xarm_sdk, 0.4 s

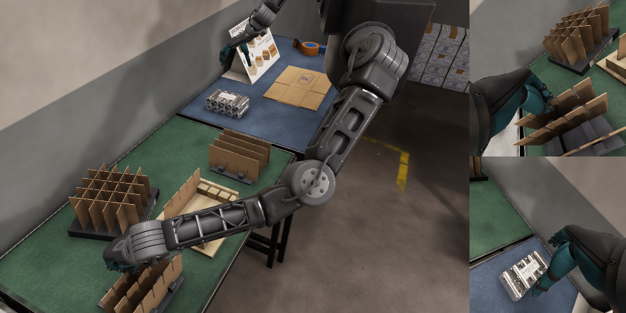R 374 -390 1047, 0 0 -100, 100 0 0, 96, tips 15 -12 123, 21 106 124, 4 106 125, -13 107 122. L 610 528 903, 0 0 -100, -91 41 0, 0, tips 15 -38 125, 24 -52 126, 7 -53 126, -10 -40 66. Camera 353 1003 1678, 0 -77 -64, -100 -3 3
right.set_servo_cartesian([374.2, -389.9, 1047.5, -180.0, 0.0, 90.0])
right.set_gripper_position(850)
right.move_thumb(14.9, -11.9, 123.1)
right.move_index(21.1, 105.6, 124.2)
right.move_middle(3.9, 106.2, 125.3)
right.move_ring(-12.6, 106.7, 121.6)
left.set_servo_cartesian([609.7, 527.9, 902.5, 180.0, 0.0, -114.5])
left.set_gripper_position(0)
left.move_thumb(14.9, -38.4, 124.9)
left.move_index(23.8, -52.5, 126.0)
left.move_middle(6.7, -52.7, 125.5)
left.move_ring(-9.9, -40.2, 65.7)

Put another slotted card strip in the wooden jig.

right.set_servo_cartesian([374.3, -389.8, 1047.5, -180.0, 0.0, 90.1])
left.set_servo_cartesian([609.3, 528.1, 919.5, 179.9, 0.0, -114.5])
left.move_thumb(15.9, -50.5, 119.9)
left.move_index(22.3, -47.2, 123.0)
left.move_middle(5.7, -48.6, 122.6)
left.move_ring(-9.9, -40.3, 61.6)
